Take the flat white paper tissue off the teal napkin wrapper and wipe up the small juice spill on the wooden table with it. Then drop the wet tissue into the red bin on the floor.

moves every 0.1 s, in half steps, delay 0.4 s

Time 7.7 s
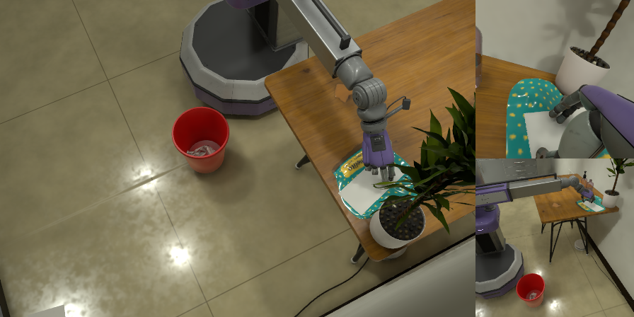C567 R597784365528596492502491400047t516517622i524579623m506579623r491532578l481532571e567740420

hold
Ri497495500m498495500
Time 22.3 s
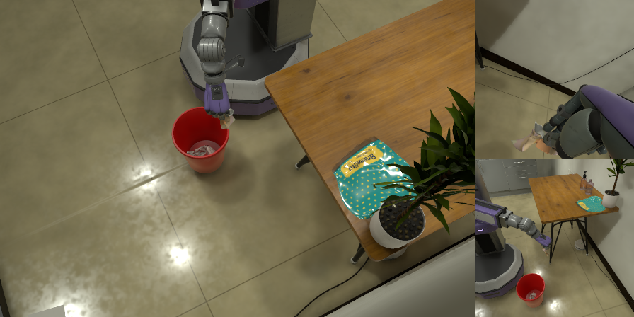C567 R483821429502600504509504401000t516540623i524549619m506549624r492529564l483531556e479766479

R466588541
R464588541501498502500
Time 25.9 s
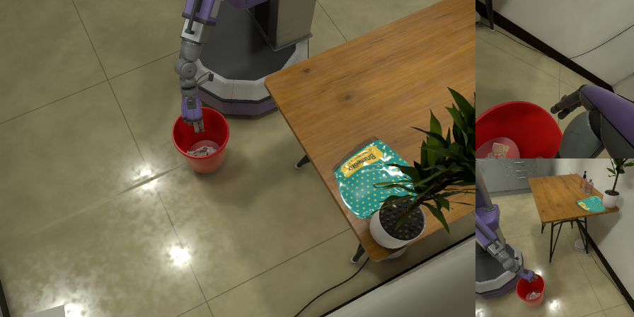C567 R457883457501600503512503401069t515505622i524589623m506589623r491532578l482532570e457816501

hold
hold
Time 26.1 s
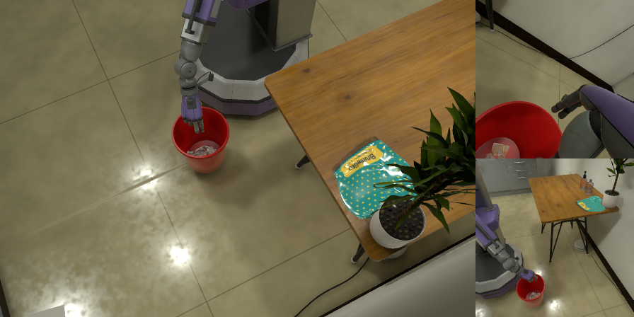C567 R457883457501600503512503401070t515505622i523590623m506590623r491532578l482532570e457816501

hold
R494482487
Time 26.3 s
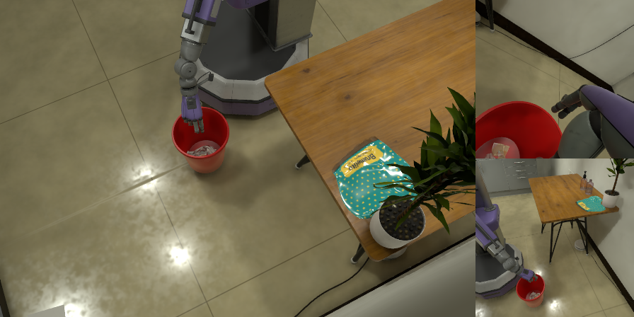C567 R457883457501600503512503401070t515505622i523590623m506590623r491532578l482532570e457816501

R486462471
R480444456
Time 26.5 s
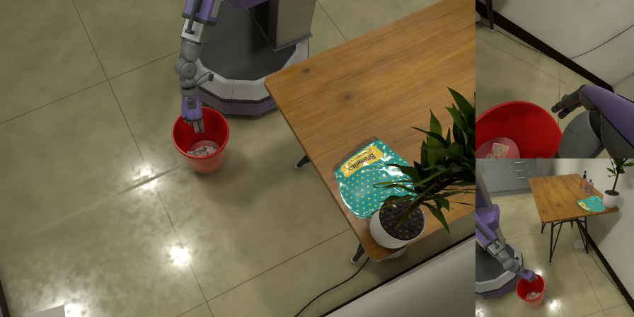C567 R457883457501600503512503401070t515505622i523590623m506590623r491532578l482532570e457816501

R475434447
R475434447
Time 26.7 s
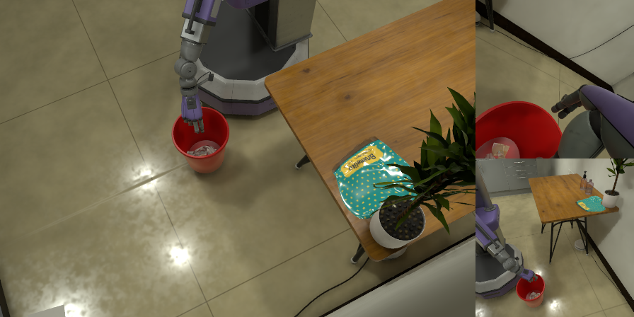C567 R457883457501600503512503401070t515505622i523590623m506590623r491532578l482532570e457816501

R479440452
R484454463498500501500
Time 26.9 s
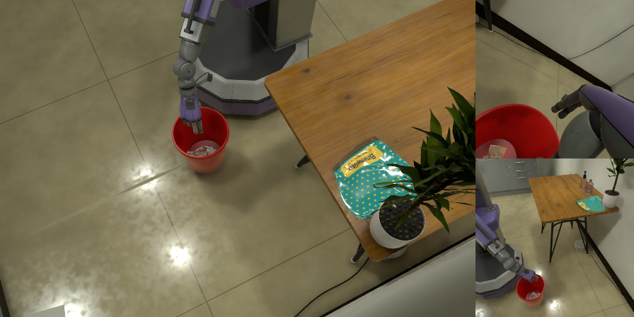C567 R455879454501600503512503401070t515505622i523590623m506590623r491532578l482532570e456813498

R489470476
R494484487
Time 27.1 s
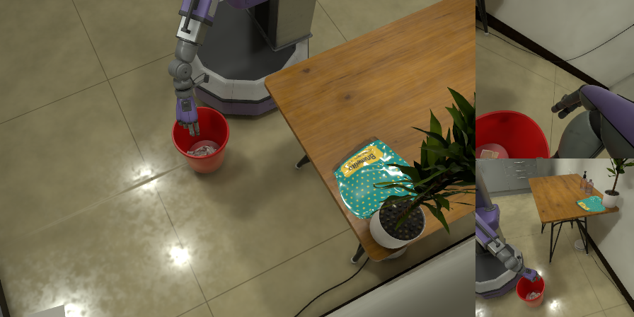C567 R453872448501600503512503401070t515505622i523590623m506590623r491532578l482532570e454807493

R497494497
hold
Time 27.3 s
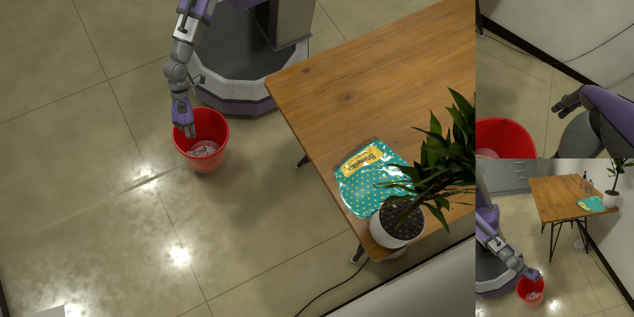C567 R450865442501600503512503401070t515505622i523590623m506590623r491532578l482532570e452802488

hold
hold
